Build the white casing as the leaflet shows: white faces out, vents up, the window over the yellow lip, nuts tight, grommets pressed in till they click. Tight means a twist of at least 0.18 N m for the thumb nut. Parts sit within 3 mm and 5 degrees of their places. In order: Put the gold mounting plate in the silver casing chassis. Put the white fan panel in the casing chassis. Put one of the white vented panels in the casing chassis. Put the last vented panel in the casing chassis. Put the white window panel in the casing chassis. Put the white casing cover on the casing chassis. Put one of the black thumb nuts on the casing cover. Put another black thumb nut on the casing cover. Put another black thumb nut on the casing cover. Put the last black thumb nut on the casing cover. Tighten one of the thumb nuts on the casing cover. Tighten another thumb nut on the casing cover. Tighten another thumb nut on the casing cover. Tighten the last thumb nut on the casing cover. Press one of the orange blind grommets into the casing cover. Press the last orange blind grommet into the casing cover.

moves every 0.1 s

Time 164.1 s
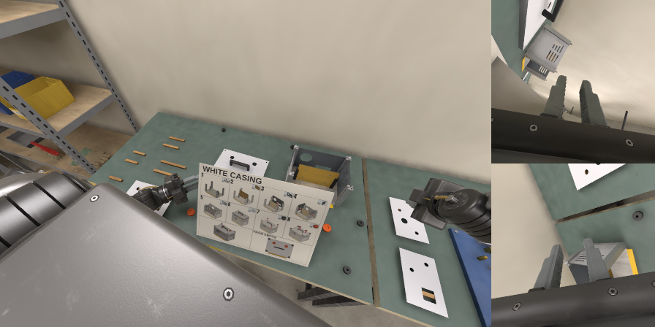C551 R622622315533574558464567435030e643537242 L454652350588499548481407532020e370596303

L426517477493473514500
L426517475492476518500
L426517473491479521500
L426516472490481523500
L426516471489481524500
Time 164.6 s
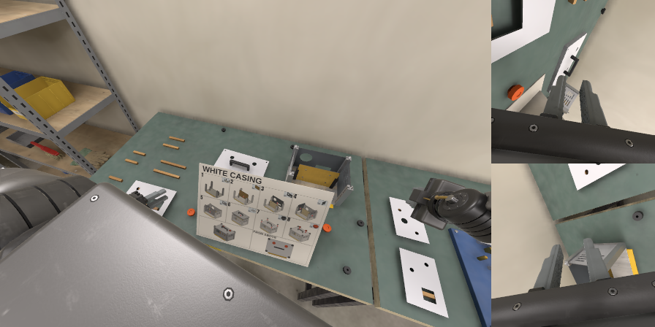C551 R622621315533574558464567435030e643537242 L418660337558534574500409542020e360581297

L426516470489481524500
L429515471490482523500
L439512475492485520500
L454508481494489515500
L474505489496493509500
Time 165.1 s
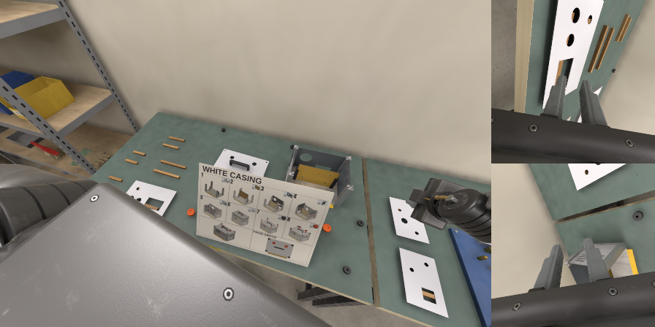C551 R622621315533574558464567435030e643537242 L389666325524558577516419556020e357573295

hold
L498501499500499501500
hold
hold
L500509502
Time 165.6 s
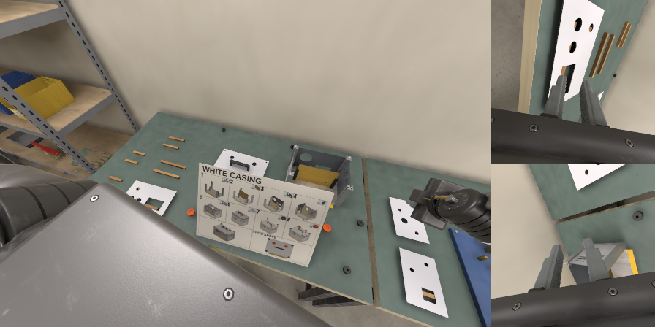C551 R622621315533574558464567435030e643537242 L387666325522559577516419557020e357573295

L501520507
L502526510
L502524509501501500500
L501519505
L500514503
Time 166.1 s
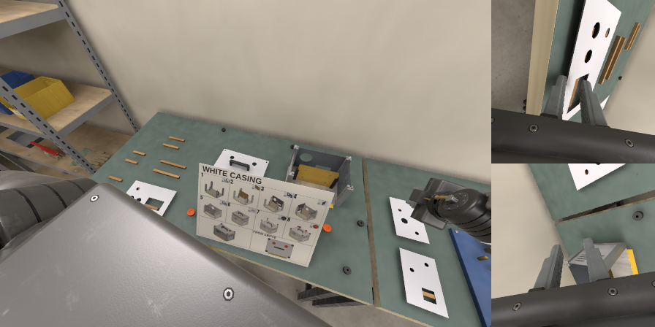C551 R622621315533575558464567435030e643537242 L388677328523558578517419556020e358580291

L501508503
L502504506
L503501508
L503501510
L502501508
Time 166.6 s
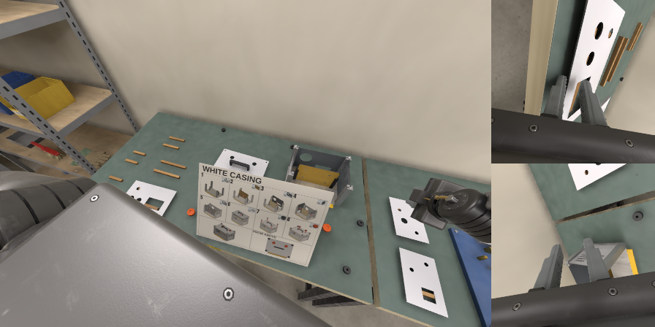C551 R622621315533574558464567435030e643537243 L389679332523558578517419556020e359582292

L501501506
L500498504
L501494504501500500480
L501492504503500499500
L501491502504500499500
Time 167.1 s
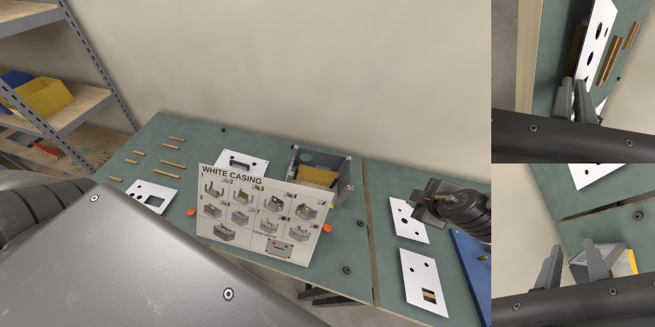C551 R622622315533575558464567435030e643537242 L390677333523557579516418555006e359581292

L501494501504500499500
L500498499
hold
hold
hold
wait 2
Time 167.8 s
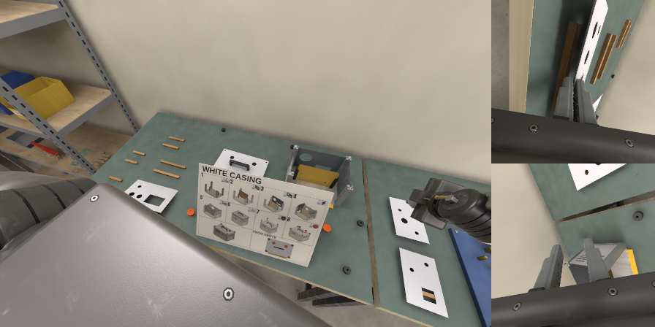C551 R622622315533574558464567435030e643537242 L390675334524553581515415551003e359582291

L500490500501500500500
L500476501502500499500
L500462501499500500500e496468517
L504455503496501501500e499456530
L518455511496505499500e504456536
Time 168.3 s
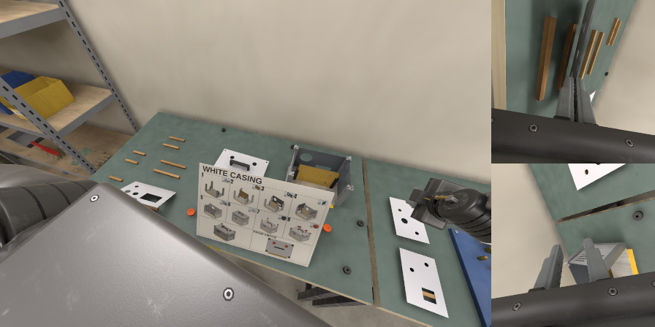C551 R622621315533574558464567435030e643537242 L390663334524555580516416552001e358571298

L535463521499509494500
L553481530503514490500
L563496535506518487500
L567503535508520486500
L569502533508521486500
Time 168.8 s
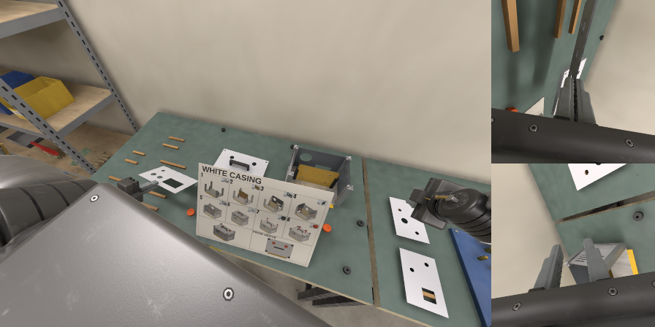C551 R622621315533575558464567435030e643537242 L415654348551545573514412544001e360566305

L572499529507523488500
L573494526506524490500
L575489522506526492500
L575486518505528493500
L574484514505529494500
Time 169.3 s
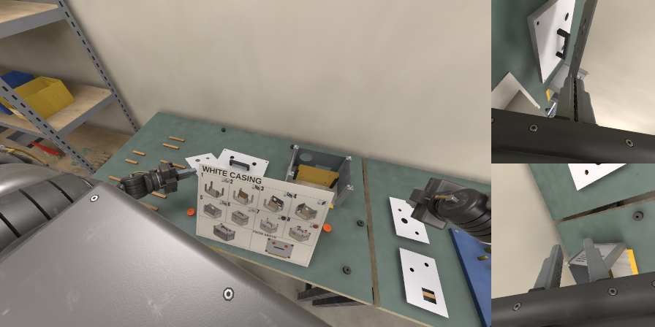C551 R622621315533575558464567435030e643537242 L452651360584527548514405529001e364580307

L574481513506530495500e525526525
L573480510507530497500
L573478509509531498500
L573477504511533498500
L571474501514534499500
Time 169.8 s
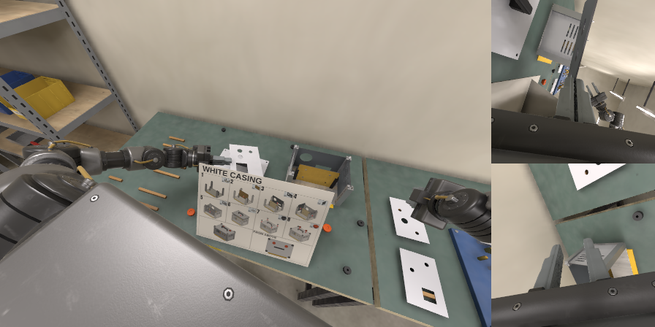C551 R622621315533574558464567435030e643537242 L488641365598519501519402507001e381592323

L567473497517534500500
L563471493520534500500
L557471489522533501500
L551472486524531501500
L546472484526530501500
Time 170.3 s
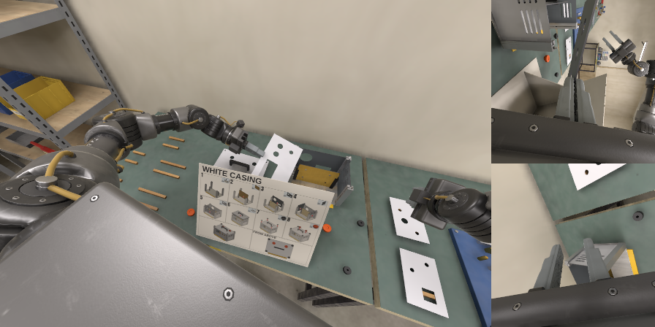C551 R622621315533575558464567435030e643537242 L518628361584528454511408463001e413585348

L543473483527530501500
L542473484527530501500
L541474485527530502500
L541475486527528503500
L542476486529527505500
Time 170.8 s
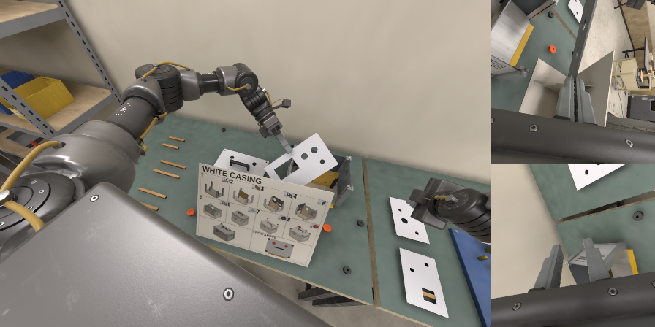C551 R622621315533575558464567435030e643537242 L539615353554557438484434426001e448559360

L542481487530523509500
L543485488532519512500
L542491489533512516500
L540495490534507518500
L536497491533503518500
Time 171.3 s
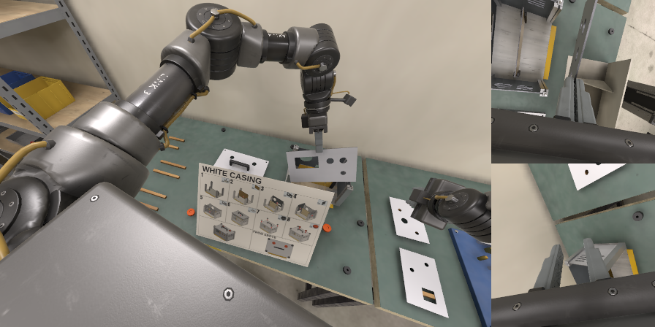C551 R622621315533575558464567435030e643537242 L559609348520593469470475408001e487532348

L532499493530501515500
L522509495520500510500
L511520498510500504500
L502518500
L499509501501500499500
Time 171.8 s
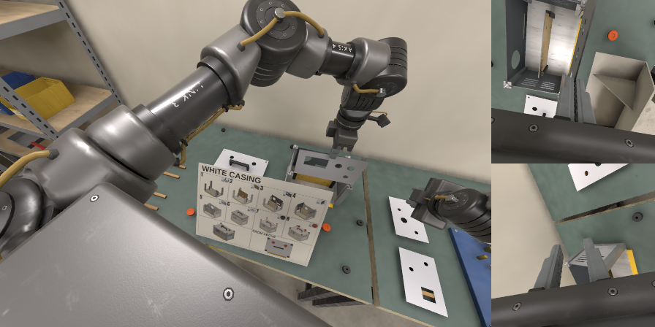C551 R622622315533574558464567435030e642537243 L569614347504600498470500405001e507529334

hold
hold
hold
hold
hold
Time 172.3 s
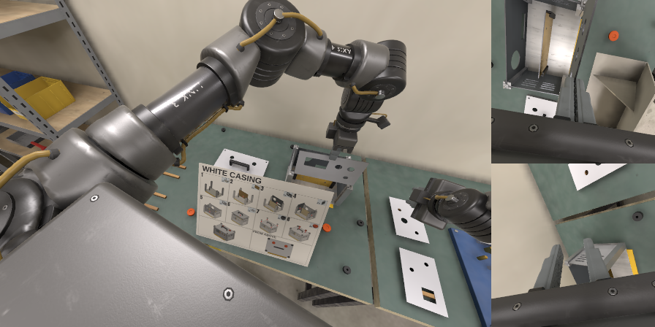C551 R622621315533574558464567435030e643537243 L569614346505600499470500405001e507529334

L499502501
L500504501500499501500
L500506500
L501506499500500501500
L500506499
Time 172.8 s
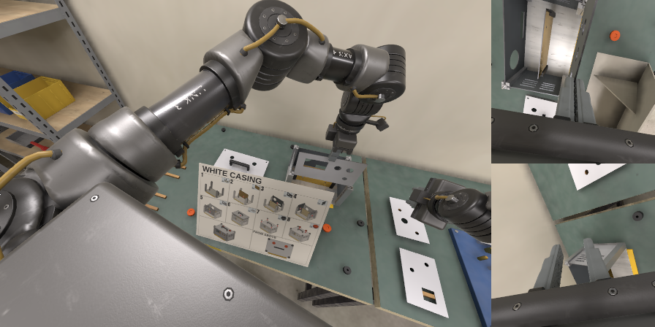C551 R622621315533574558464567435030e643537242 L569617346503600499471500404001e508531333

L500504500
L499502501
L500502502500501500500
hold
L500502501
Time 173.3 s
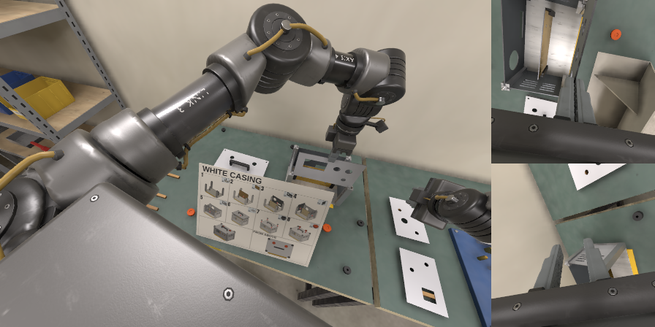C551 R622621315533574558464567435030e643537242 L569618347503600499470500405001e509532332

L498503500
L497505500500499500500
L497504500
L498502500
L499501501
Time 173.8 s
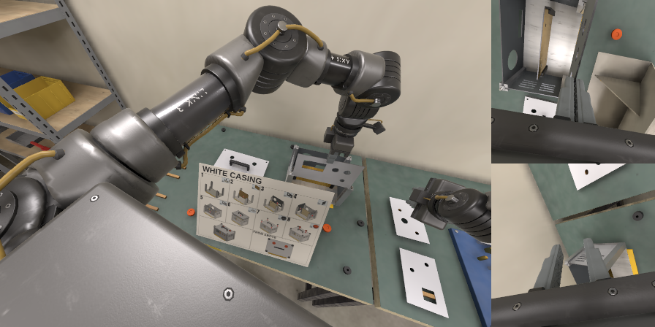C551 R622621315533574558464567435030e643537242 L569619347503600499470500405001e508533334

L500501501500498501500
L500501501
L500502500501499501500
L500503499501501501500
L501504498
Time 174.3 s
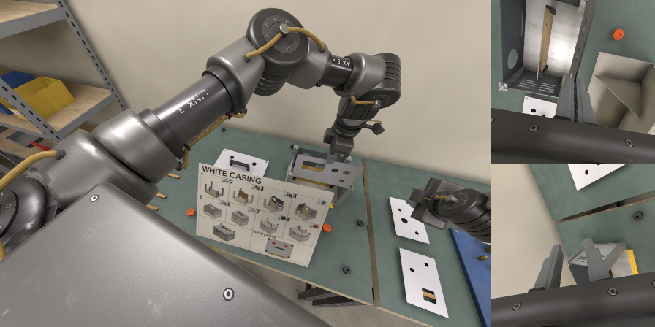C551 R622621315533575558464567435030e643537242 L569620347502600499471500404001e509533333

L502504498500500502500
L502504499
L502504499501500502500
L501503499
hold
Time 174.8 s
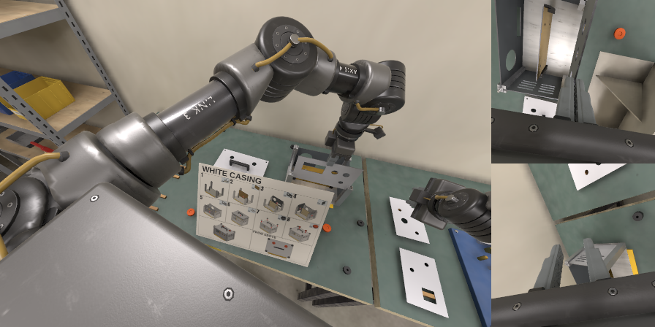C551 R622621315533575558464567435030e643537242 L570623346499600500471500404001e512535330

hold
hold
L500499500
L500502500
L500514500
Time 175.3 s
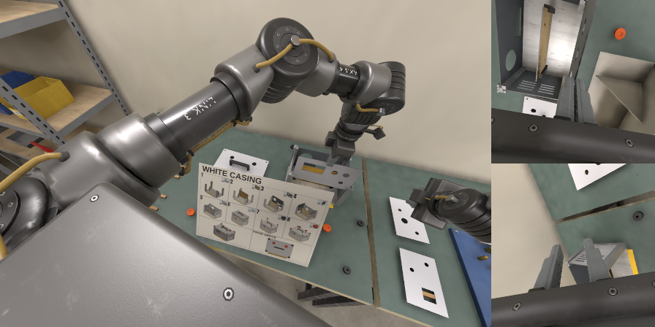C551 R622621315533574558464567435030e643537242 L570623346499600500471500404001e512535330

L500527500
L500535500
L500538500499500500500
L500539500
L499537500
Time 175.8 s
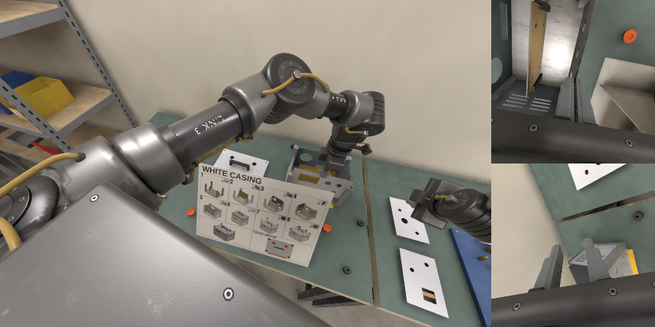C551 R622621315533575558464567435030e643537242 L570642347499600499471499404001e515547330

L500530499
L500522499
L500514499
L499509499500500500519
hold
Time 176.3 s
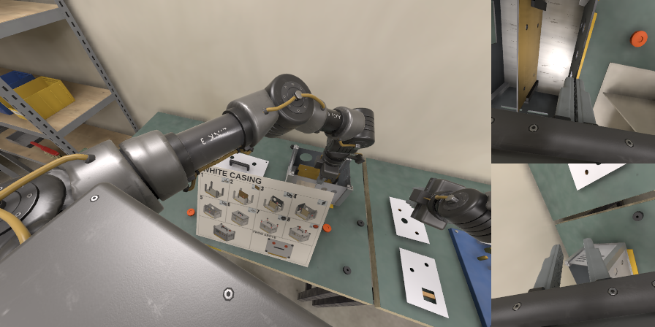C551 R622621315533575558464567435030e643537242 L570651347499600500471500404003e516555328

L500501499
L500500500
hold
hold
hold
L500490500
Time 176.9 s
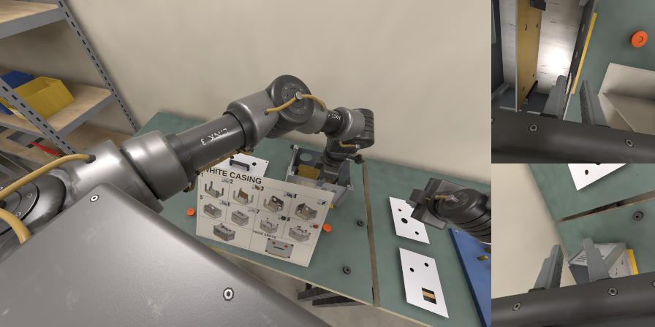C551 R622621315533575558464567435030e643537242 L570651346499600500471499404020e516556328

L498479501
L489470506499499498500
L476469512498498497506
L459477521496498495500
L446488528496499493512
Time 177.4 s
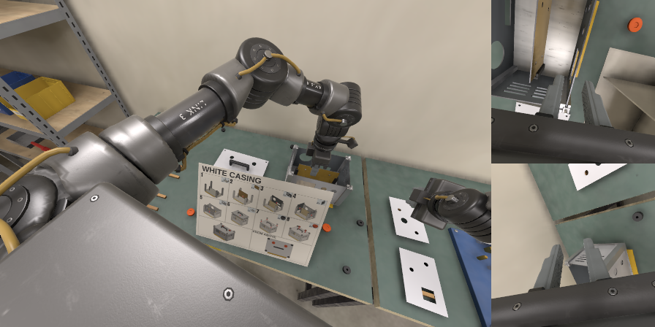C551 R622621315533574558464567435030e642537243 L558638352504600497473498404032e503545340

L439498532498501492500
L438502532500503491505
L440506530500504490500e424499529
L442510528498504489504
L443517526496503487500
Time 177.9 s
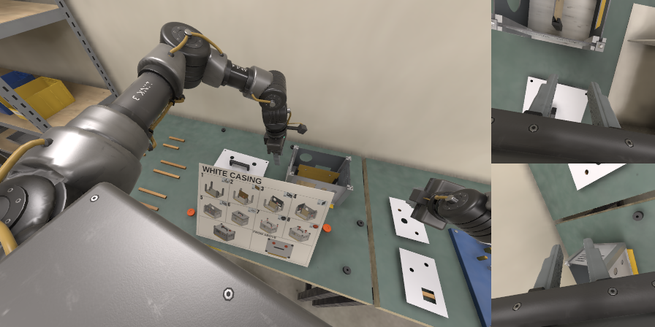C551 R622622315533574558464567435030e643537242 L529641368522598495467502406041e464543358

L443523525493503486503
L444526525492503485500
L445527525493502486500
L446528525495501488500
L450526525497500491500
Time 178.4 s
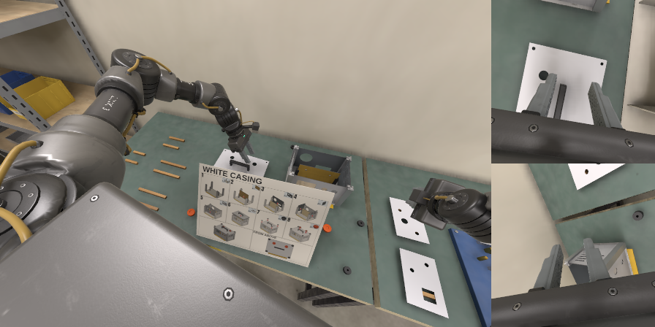C551 R622622315533574558464567435030e643537242 L501654380543589483464500407044e431556359

L457523523498499494500
L469517518
L483510510
L494504504500500499500
hold
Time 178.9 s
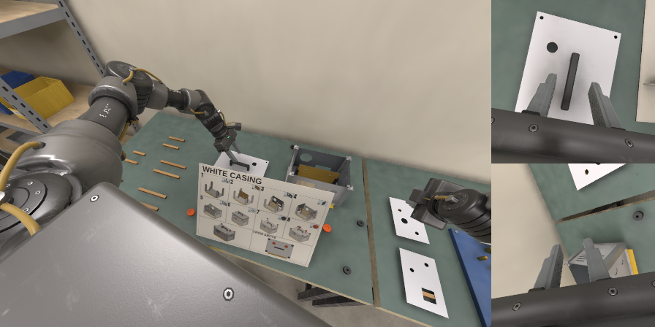C551 R622622315533575558464567435030e643537242 L490661386547586482465500406044e424562357

hold
hold
hold
L503512499500500501492
L507524498500500501486
L509531496
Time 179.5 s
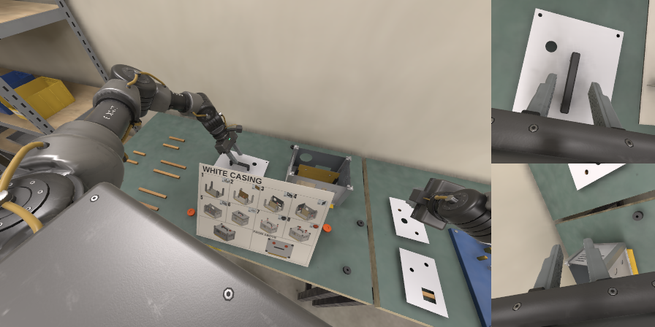C551 R622622315533574558464567435030e643537242 L491665386546587482465500406042e427565358

L507529497
L504524498
L501517500
L501508500
hold
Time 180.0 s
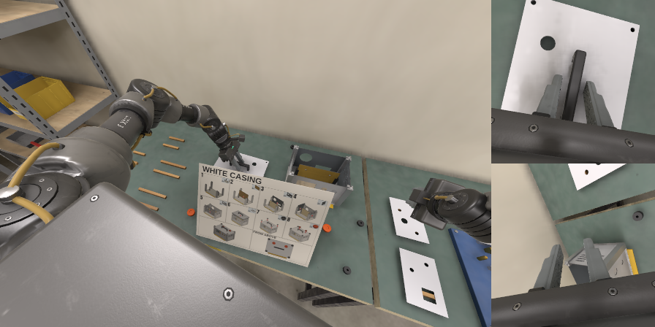C551 R622622315533574558464567435030e643537242 L493676385546587482465500406030e432573357

hold
L500500500500500500470
hold
hold
hold
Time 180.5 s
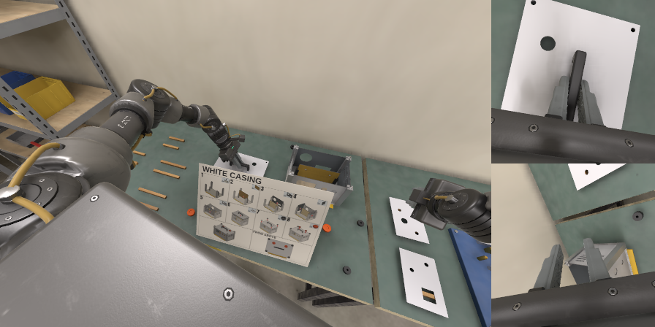C551 R622622315533574558464567435030e643537242 L493676385546587482465500406014e432573357

hold
hold
L499485500
L500469500
L504455500
L508449498500501498500
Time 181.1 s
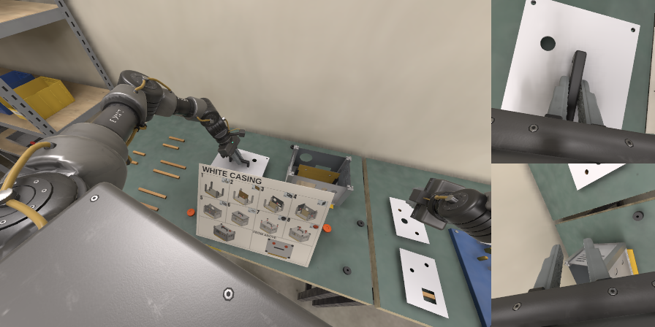C551 R622622315533575558464567435030e643537242 L494666385546587483465500406014e428566357

L516443496501501495500
L527438495501501493500e490465501
L538441493500500494500e502469501
L548447491500497496500
L558459489500494498500
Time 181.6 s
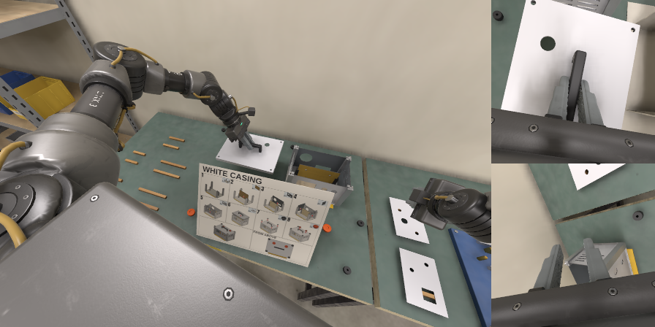C551 R622622315533574558464567435030e643537242 L508639382553583484466504406014e426551358

L564470486499491500500
L568479484500493500500
L568486483501496500500
L567492481502499499500
L568496479503501499500
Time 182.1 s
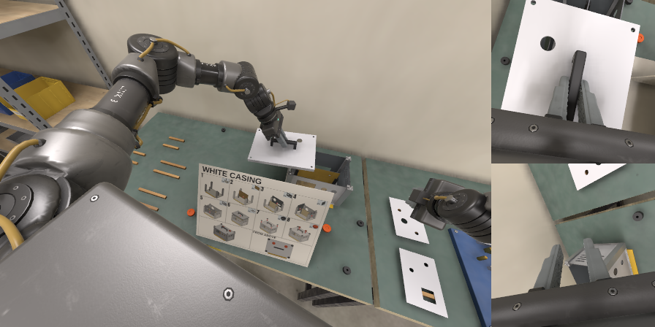C551 R622622315533575558464567435030e643537242 L541629375554583490475504403014e448548360

L567500479502502501500
L568503480500503503500
L562508483498503505500
L555513484497502505500
L535519490498501504500
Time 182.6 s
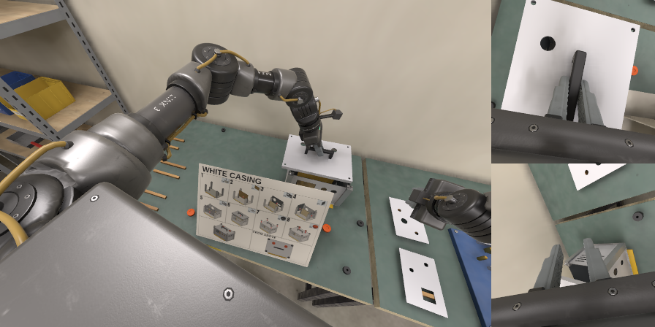C551 R622622315533575558464567435030e642537242 L573632366549586486471501404014e483552352

L516523495
L501517500500500500500
hold
L498499502
hold
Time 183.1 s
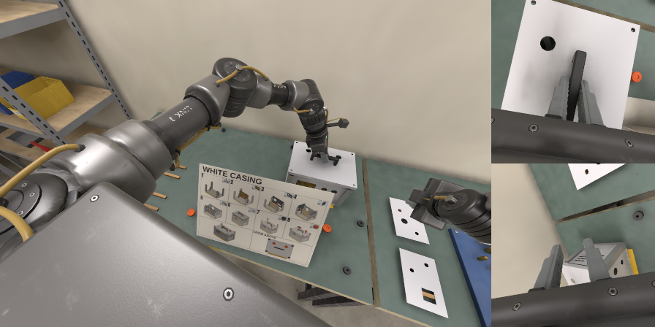C551 R622622315533574558464567435030e643537242 L578639364548587485470500405014e491556348

hold
L500500499
L499502499
L499504499
L499505499
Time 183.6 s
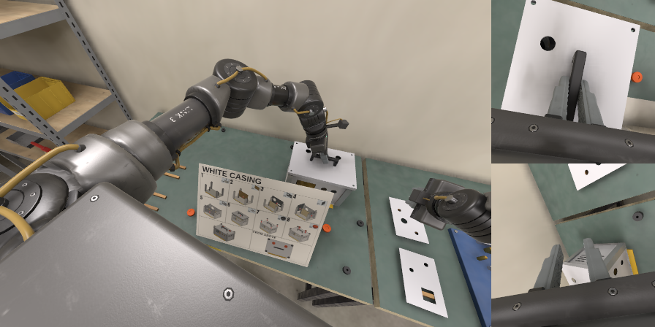C551 R622622315533575558464567435030e643537242 L578640364548587485470500405014e490557348

L500505499
L500504499
L500504500
L499504500500500501500
L499504500
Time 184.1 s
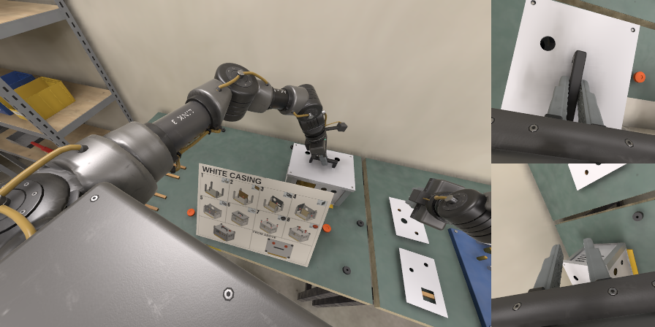C551 R622622315533575558464567435030e643537242 L578643364548587485471500404014e491559348

L500504499
L500504499
L500503499
hold
hold
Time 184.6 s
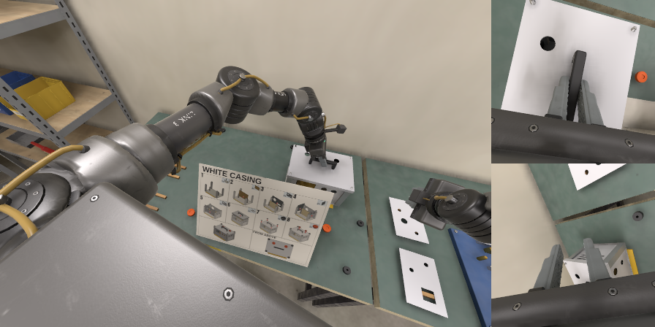C551 R622622315533574558464567435030e643537242 L578645364547587485471500404014e492560348

hold
L500499500500500500500
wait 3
R497512500496501502503 L500500500500500500510
R495527501492502505508 L500500500500500500519
R492543502486504510500
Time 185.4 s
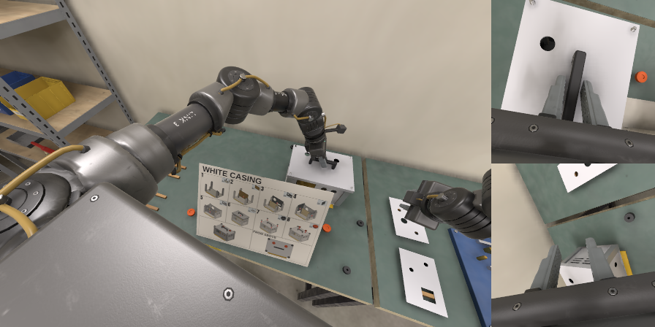C551 R621629316530580552460560431038e642539245 L578645364547587485471500404029e492561348

R490553503481507513507e486520527 L499499500500500500514
R489559503478510515500e480525535 L497493501
R488561502478512516503e478531535 L494484502501500500500
R487559501478513517500 L488473504502500500500
R487554501480514516500 L482465508505500500500
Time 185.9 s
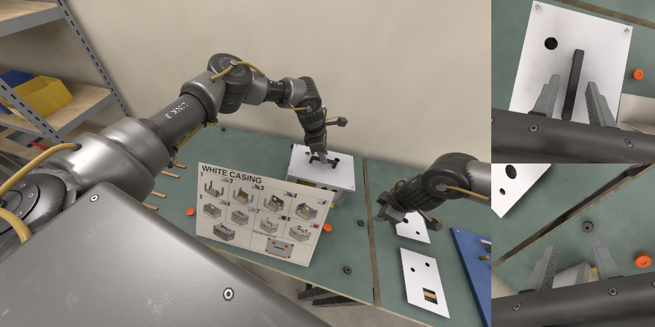C551 R615657316511598514435518426045e632553260 L575636365547587487471502404036e487555350

R489543501485512513500 L467472517513498500500
R491532501490509510500 L454480526522497500496
R495517501495506506500 L442486533528496500500
L440486534529497501495
L439487534527497503500e452480508
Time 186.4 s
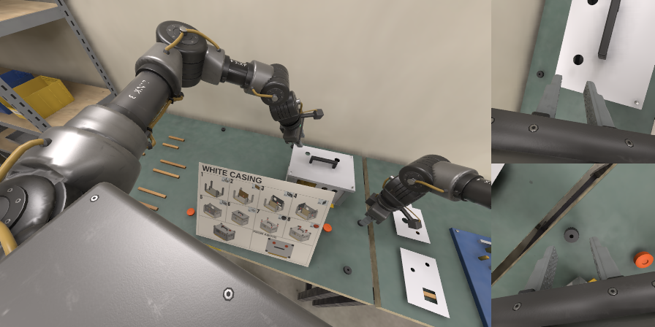C551 R612669317500600500425500433045e625565268 L550626379547585525475540412031e464543358

L440487533525498505500e458482505
L440488533523500507500e461481502
L442490531521501510500e467486500
L452491526518502511500e478489499
L463492519515502511500e484494499
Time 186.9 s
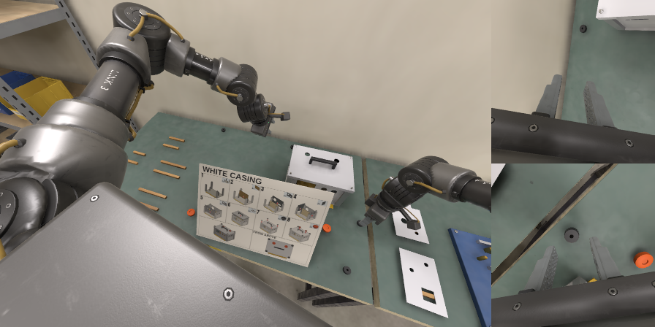C551 R612670317500600500425500433045e625565268 L522622394536576555467565432031e445536359

L480495510508501507500e493499500
L493498504e498500500
Le501500500
hold
hold
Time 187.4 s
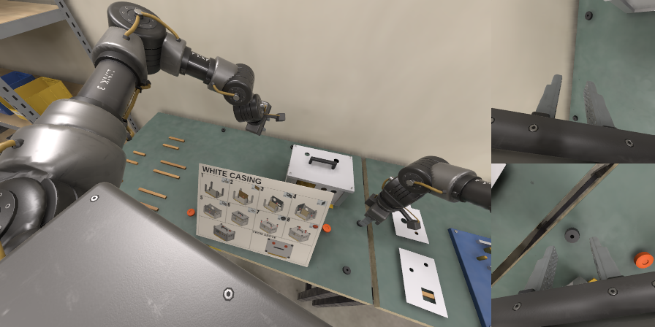C551 R612670317500600500425500433045e625565268 L519621396533575558463567435031e442535359

hold
hold
R500500500
hold
hold
hold
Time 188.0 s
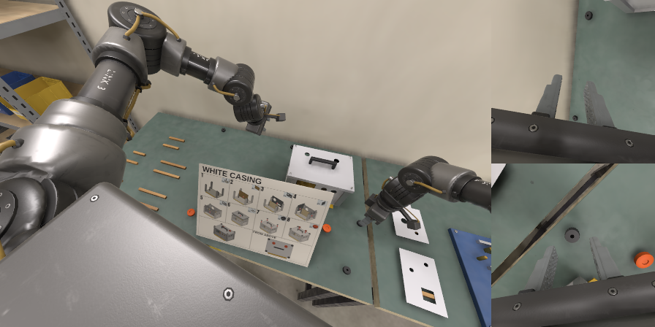C551 R612670317500600500425500433045e625565268 L519621396533575558463566435031e443535359

R500511500500499500495
R501522500499499500492
R501526500
R501522501
R500518500
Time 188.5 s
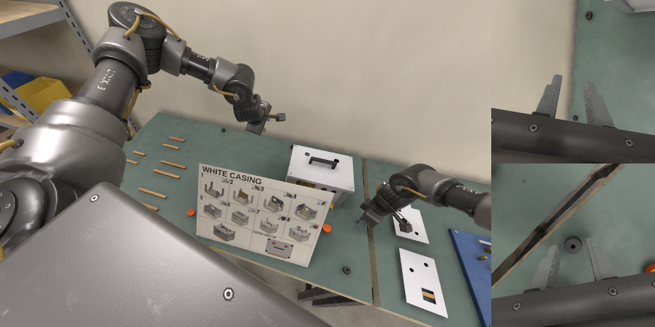C551 R612680317500600499426499433037e621572269 L519621396533575558463566435031e443535359

R500514499
R501507499
hold
hold
R500500500500500500463
hold
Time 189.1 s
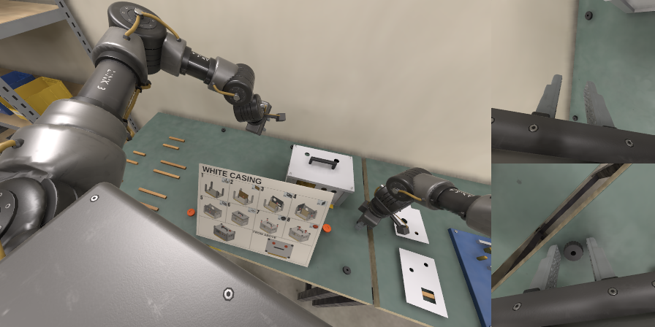C551 R613683317500600499426499433033e620575270 L519621396533575558463566435031e443535359

hold
hold
hold
hold
R499485500
R499470501501499500500
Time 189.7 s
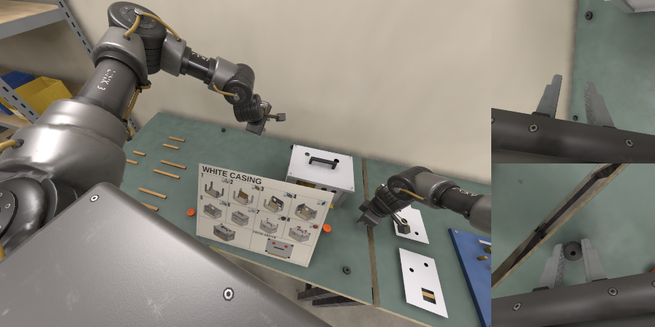C551 R612679317500600500426500433023e621574269 L519621396533575558463566435031e443535359

R500455506501493499500e510465500
R498450511502486498500e506458502
R496443518503477496500
R493441523503470495500
R490444526502465494500
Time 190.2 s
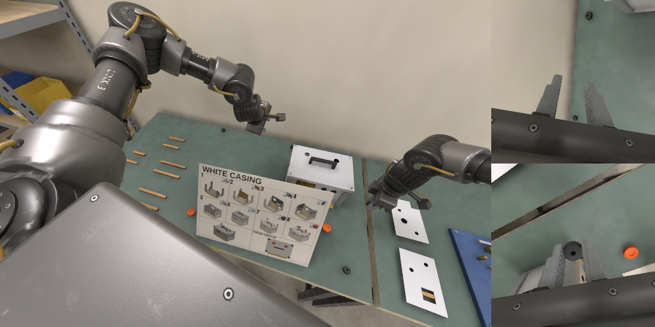C551 R611652325505600505454507411023e623553271 L519621396533575558463567435031e443535359

R487451526501464494500
R481459524498464497500
R476467523495464500500
R472483520493468503500
R472498517493474505500e467498522
